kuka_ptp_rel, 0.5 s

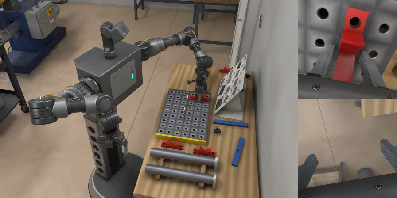R joints 147 56 -132 132 -77 27 -138, 376 -383 1172, 0 0 -100, 90 45 0, 110. L joints 84 74 -105 112 -71 -9 149, 385 488 913, 0 0 -100, -38 92 0, 45. Torso joints 813. Base. Camera 1069 -999 2238, -47 61 -64, 81 58 -3

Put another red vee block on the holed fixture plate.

R: PTP_REL {A1 -0.34, A2 0.00, A3 -0.28, A4 0.10, A5 0.36, A6 -0.50, A7 0.12}
L: PTP_REL {A1 8.09, A2 -3.92, A3 -3.21, A4 5.37, A5 -3.62, A6 2.44, A7 -8.96}
L: GRIP(51.4)
SET_torso({t1 3.0})
